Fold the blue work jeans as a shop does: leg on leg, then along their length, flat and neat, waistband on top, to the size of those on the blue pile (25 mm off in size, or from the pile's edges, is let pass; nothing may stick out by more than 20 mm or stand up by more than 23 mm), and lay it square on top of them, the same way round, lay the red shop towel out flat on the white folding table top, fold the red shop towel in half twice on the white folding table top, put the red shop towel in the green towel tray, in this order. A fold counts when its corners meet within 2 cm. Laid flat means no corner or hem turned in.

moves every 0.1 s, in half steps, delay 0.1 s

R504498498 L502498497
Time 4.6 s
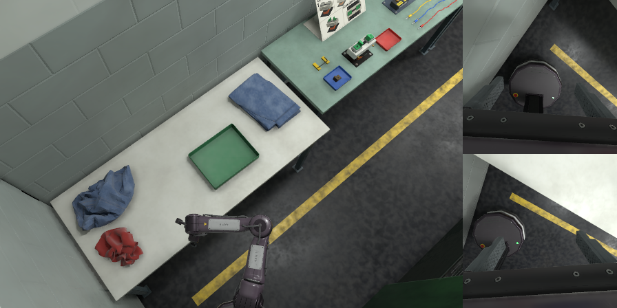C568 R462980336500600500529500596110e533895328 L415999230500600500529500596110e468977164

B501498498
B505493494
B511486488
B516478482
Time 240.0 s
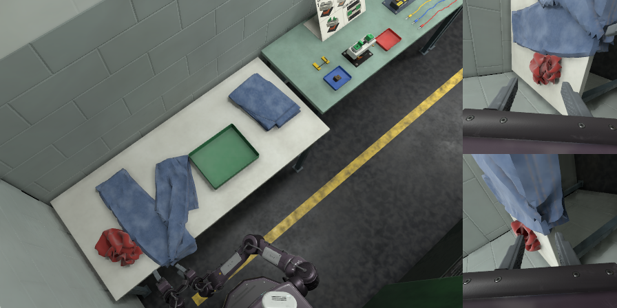C568 R432999300426541553509584447053e531970322 L414989288448556564536583457067e438938167

R534484514482512524500 L507508497507500504500
R534484514482512524500 L507508497507500504500
R535486512482512524500 L509506497507500504500
R535486512482512524500 L509504497505500506500
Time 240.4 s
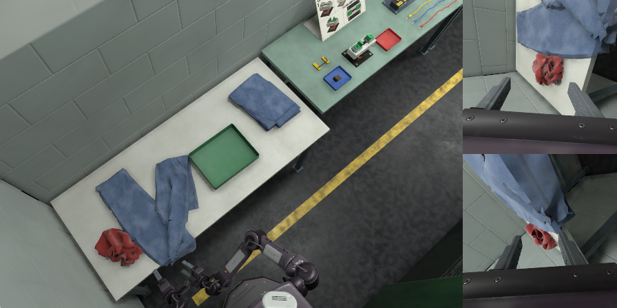C568 R440999303423535554487574434055e533966327 L415992287445551567532586461089e439937165

R537486510482510524500e500488507 L507506497505500506500
R535484512482512524500 L508508498507502504500
R533484512482512524500 L508508498507500504500
R531484511482512524500 L509508497505500506500
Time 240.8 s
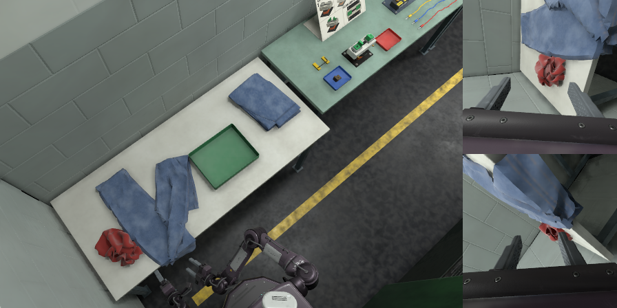C568 R447999305422529556468559426055e532961329 L416994287444546569529589465089e439938164

R527484511480510523540 L509508497505502506511
R520484509477508523540 L507510497507502504500
R516486508477506523540 L506510499507502504500
R511492505479504520540 L507510500505502503500
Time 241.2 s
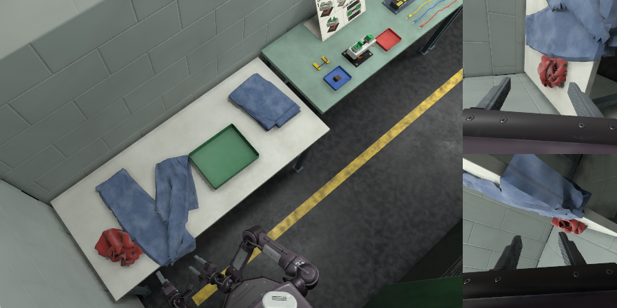C568 R452999307422525557455541421055e530958328 L417996286443541571526591468089e439939165

R507492504480504518540e492466504 L509508501505502503500
R510492507479504520532e489448505 L509508501505500503500
R512490508475506522500e491454503 L510512500505502503500
R513492506473506523500 L510512500507502504500
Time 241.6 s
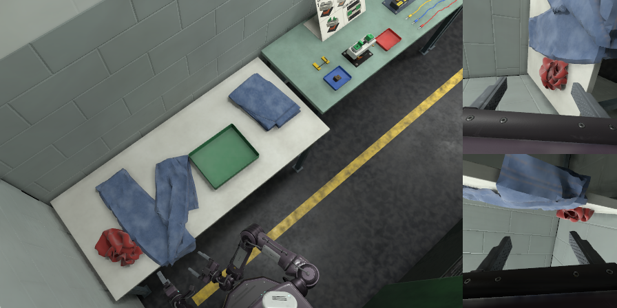C568 R454999309420522555448521417095e528950328 L418998286443537573523593471100e438941166

R512490508474504524500 L508512498505502506500
R512490508475504522500 L509510501507502504500
R512488508475506522500 L509510501507502504500
R512490508473506523500 L510510500507502504500
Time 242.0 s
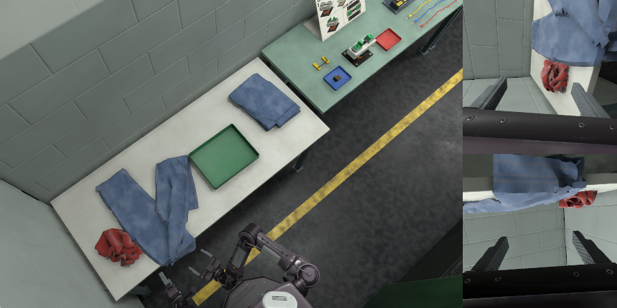C568 R456999311418518554444492418099e526942327 L420999286443531576519595476100e437946169

R512488508473506523500 L510510500505502503500
R512488508475506522500 L509510501505502503500
R510490507475506522500 L509510501505502506500
R510492507474506524500 L511512502507502504500
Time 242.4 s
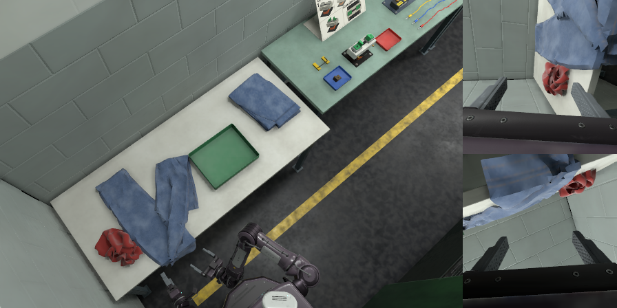C568 R458999312417515554444469423099e525939327 L421999287443527578516596479100e436948171

R513492509474506524500 L509512501507502504500
R514490507475504522500 L512510501507502504500
R514490507475504522500 L512510501504502505500
R513490509475506522500 L510510500504502505500
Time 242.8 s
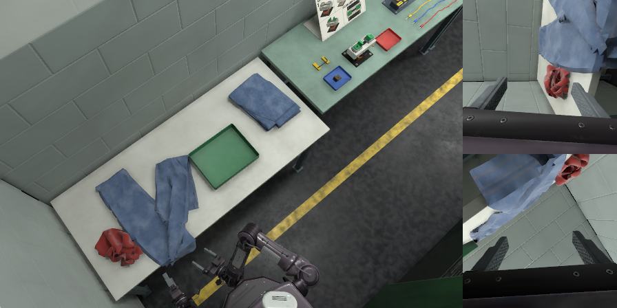C568 R460999314417511554450443435099e525938327 L423999287444520580512598484100e436954174

R512492511475506522500 L508510498507502504500
R513492509477506523500 L510512500507502504500
R514492507476506525500 L512512501507502504500e496518517
R513492509474504524500 L512510501507502504500
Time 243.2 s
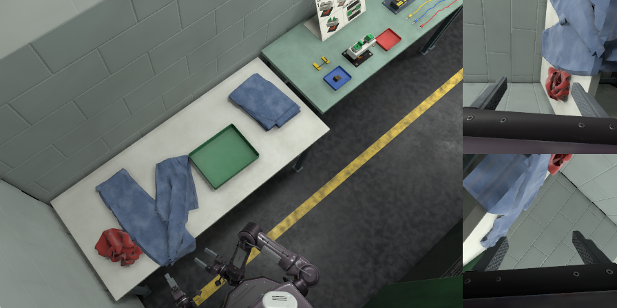C568 R462999316418508556458426448099e525938327 L424999287445515582509599487100e436957175

R512490508475504522500 L509508501507502504500
R512490508475506522500 L510510500505502503500
R513490509475506522500 L510510500505502503500
R513490509475504522500e509506511 L507510500507502504500
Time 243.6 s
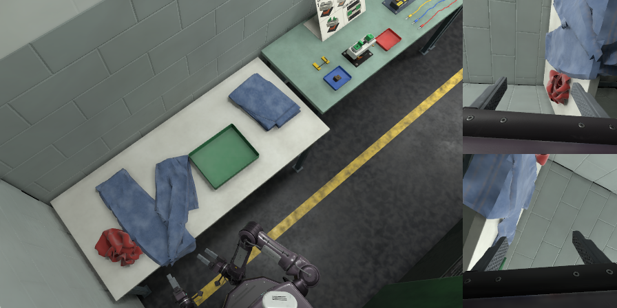C568 R464999318419504558470411465099e526938328 L426999287446510583506599492100e436961178

R512490508475504522500 L509512501505502506500
R514492507474506524500 L509510501505502503500
R516490508476506525500 L510510500505502503500
R515490510477504523500e507502507 L512510501507502504500
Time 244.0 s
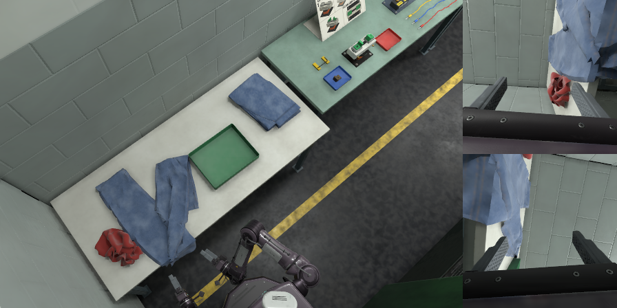C568 R467999320421502561488402487099e528939331 L427999287447504585503600497100e437966180

R512490508478504521500 L512510501505502503500
R507496504487504513500 L507504500
R504498501 L504500501502500501500
R503498499500500500500
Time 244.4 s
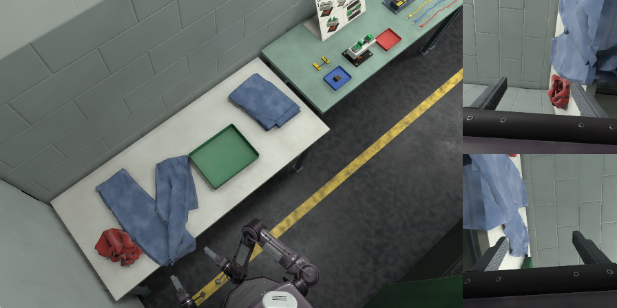C568 R469999322422500563500400500099e529939332 L429999287448501585501600500100e437968181

hold
L501498498498500499460
L500500500501494488460
L498504503503486478460
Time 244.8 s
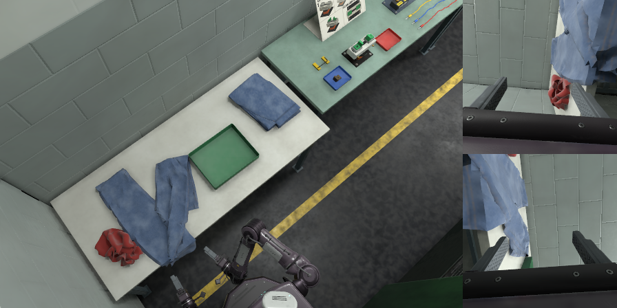C568 R469999322422500563500400500099e529939332 L429999287448501585501600500100e437968181

L499506504502484472460
L499506504502484472500
L498506506502484472500
L498506506502484472500
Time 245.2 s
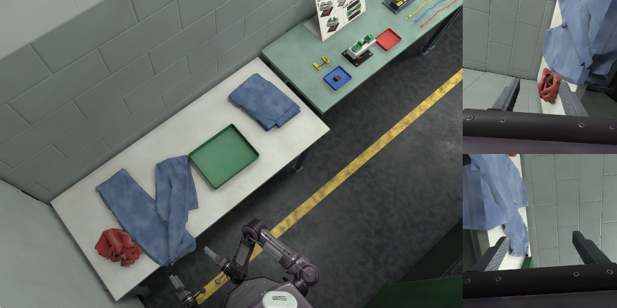C568 R469999322422500563500400500099e529939332 L428999288440510579520598503060e438970183

L498504506502484472500
L501506506502484472500e495502514
L501506506504484473500
L500506507504484473500
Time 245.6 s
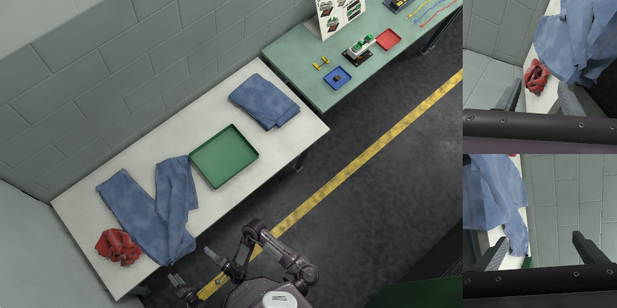C568 R469999322422500563500400500099e529939332 L427999290433524571542590509056e437971186

L498506506502484472500
L499504504502484472500
L501504506502486472500
L500504507503486471500
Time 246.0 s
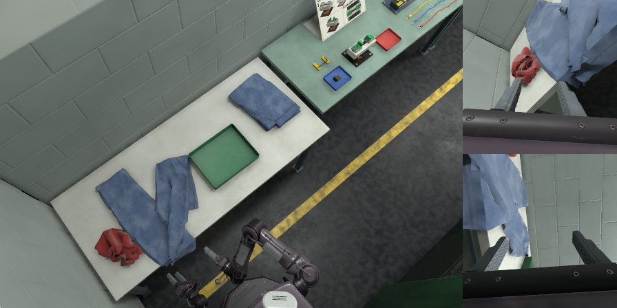C568 R469999322422500563500400500099e529939332 L426999291432536564557580516056e437971186

L500506507502484472500
L503506507502484472500
L504508508503486471500
L503510509502486472478
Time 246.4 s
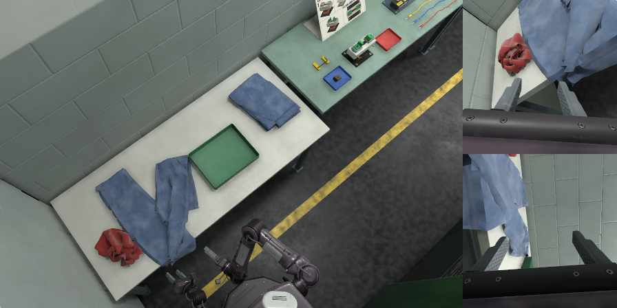C568 R469999322422500563500400500099e529939332 L426999293434551556572564527056e436969185

L500514510502484472500
L500518510502484472500
L502520511502486472500
L504522512503486471500
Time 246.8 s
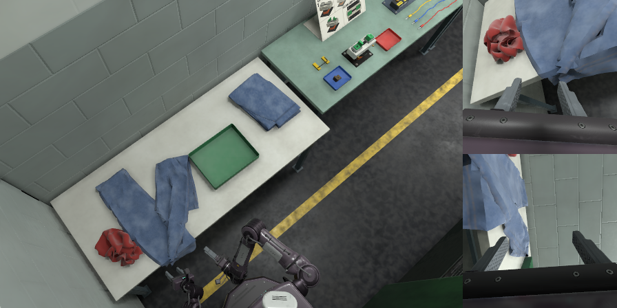C568 R469999322422500563500400500099e529939332 L425999295439562550579549536056e438971183

L503522514503484471500e539564514
L499520516502484472500
L499518516502484472500
L500520514502484472500
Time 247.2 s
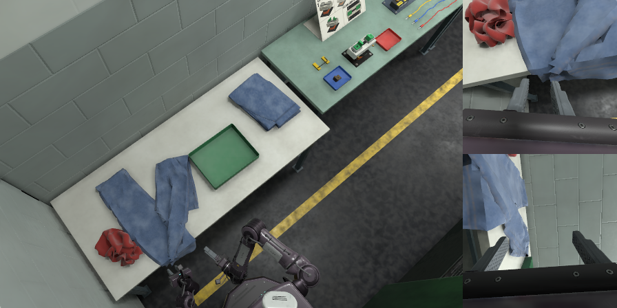C568 R469999322422500563500400500099e529939332 L424999299448573545583530547034e446984185

L500520514502484472500
L500520514502484472500
L501520513502486472500
L501518513501486474500
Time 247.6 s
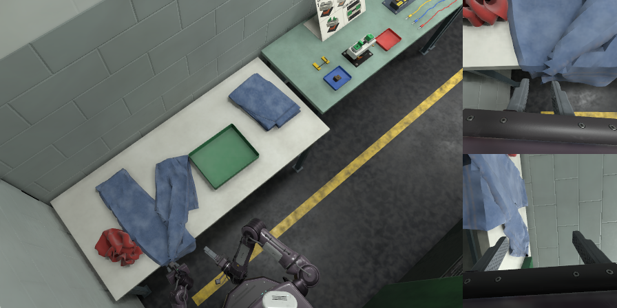C568 R469999322422500563500400500099e529939332 L424999302460582540581511558034e458997195

L502510508501492484500
hold
hold
hold
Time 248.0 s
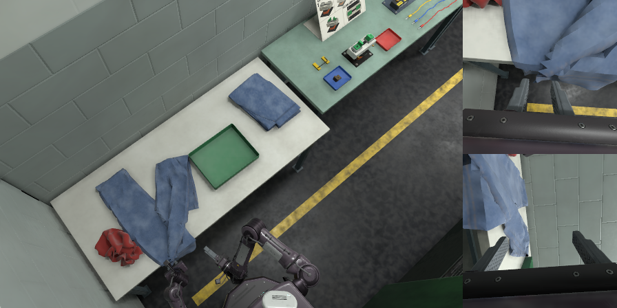C568 R469999322422500563500400500099e529939332 L423999304469587539578500563034e464999202

L498518506500500500503
L493540517e472484498
L491548520
L490544518
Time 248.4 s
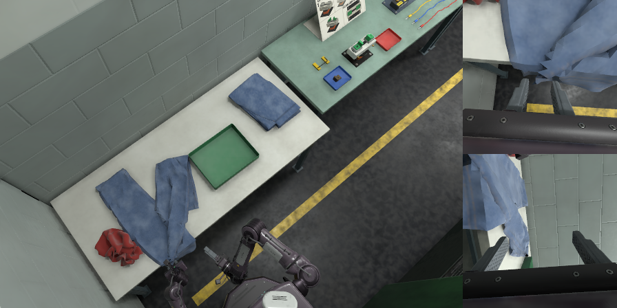C568 R469999322422500563500400500099e529939332 L423999306469587539578500563037e461999202

L495526511
hold
hold
L504496498499500502497
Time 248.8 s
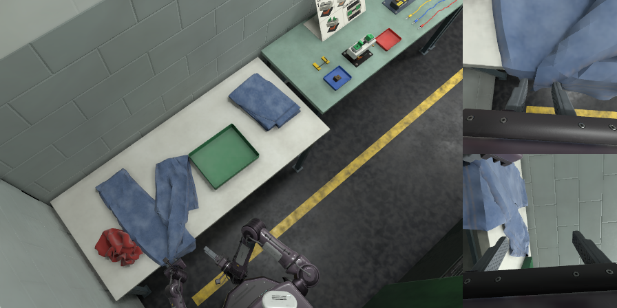C568 R469999322422500563500400500099e529939332 L421999308469587539578500563037e459999202

L503498499
hold
L503498499500500500497
L503498499500500500497
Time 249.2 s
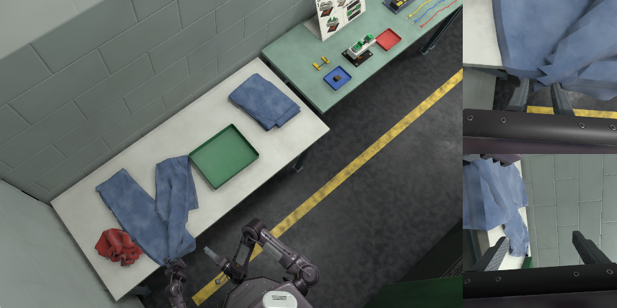C568 R469999322422500563500400500099e529939332 L421999308468587538578501563034e459999202

L503498499502500501497
L503498499502500501497
L503498499500500500497
L502498501500500500497
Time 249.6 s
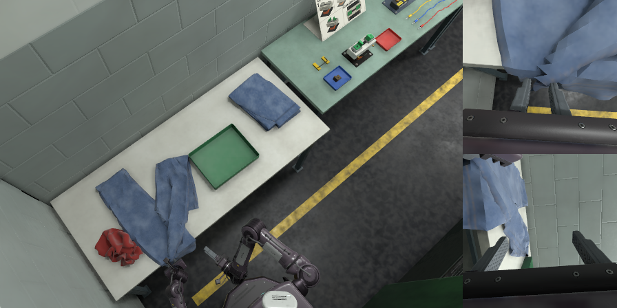C568 R469999322422500563500400500099e529939332 L421999308468586539578500563027e459999202

L502498501500500500497
L501498498500500500497
L501496498500500500497
L503498499500500500497
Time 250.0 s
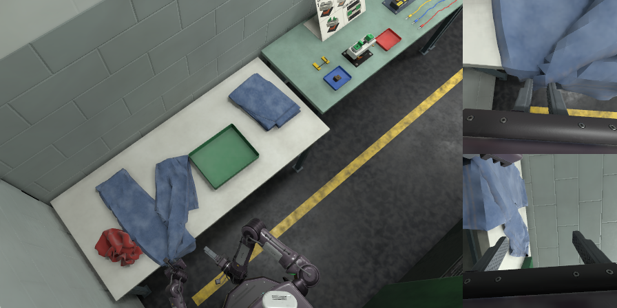C568 R469999322422500563500400500099e529939332 L421999308468586539578500563022e459999202

L503498499500500500497
L503498499500500500497
L503498499500500500497
L503498499500500500497
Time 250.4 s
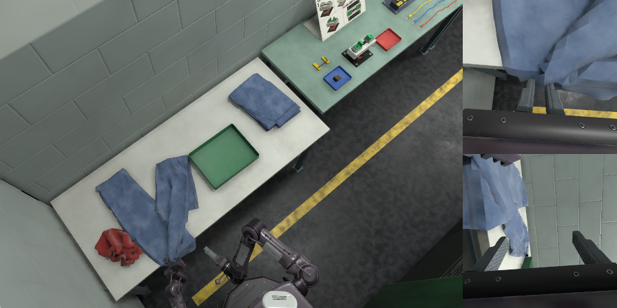C568 R469999322422500563500400500099e529939332 L421999308468586539578500563015e459999202

L503498499500500500497
L503498499500500500497
hold
L503498499499500502497
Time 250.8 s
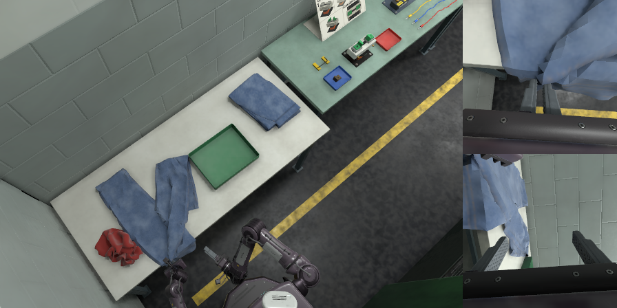C568 R469999322422500563500400500099e529939332 L421999308469587539578500563009e459999202

hold
L501498498500500500497
hold
L503498499
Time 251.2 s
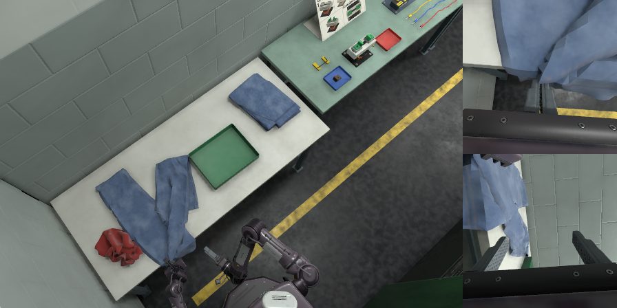C568 R469999322422500563500400500099e529939332 L421999308468587539578500563002e459999202

L503498499500500500507
hold
hold
hold
hold
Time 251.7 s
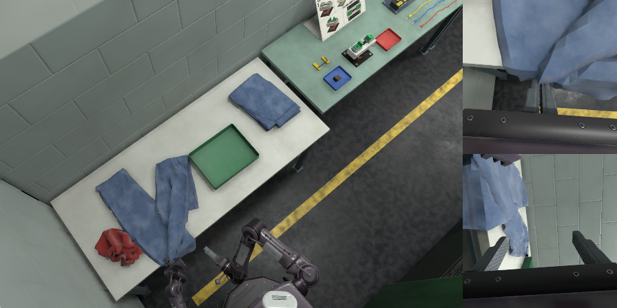C568 R469999322422500563500400500099e529939332 L421999308469587539578500563002e459999202

hold
L495498494
L485496487
L480496484
L480496484
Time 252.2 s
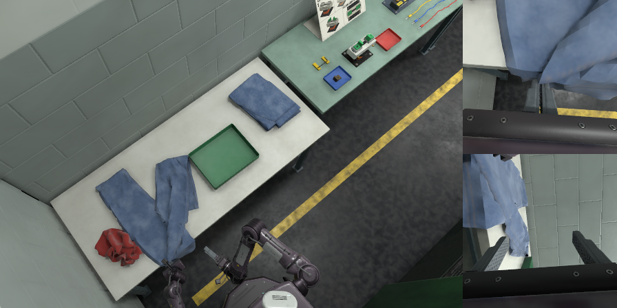C568 R469999322422500563500400500099e529939332 L418999306469587539578500563002e459999202

L481496485
L483496486
L491496489
hold
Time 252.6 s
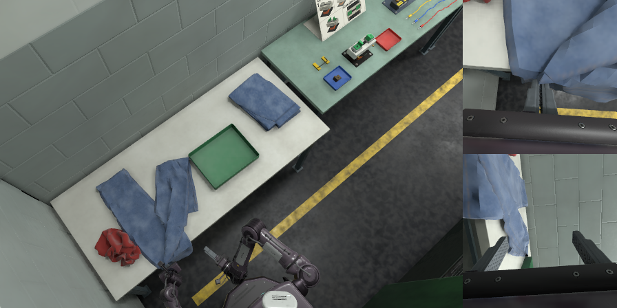C568 R469999322422500563500400500099e529939332 L414999303469587539578500563002e458998200

hold
hold
hold
hold
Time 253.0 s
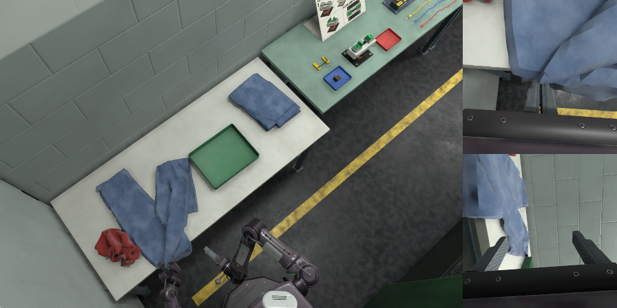C568 R469999322422500563500400500099e529939332 L414999303469587539578500563002e458998200

hold
L502482501502500501490
L502466504
L504458505
L504458508
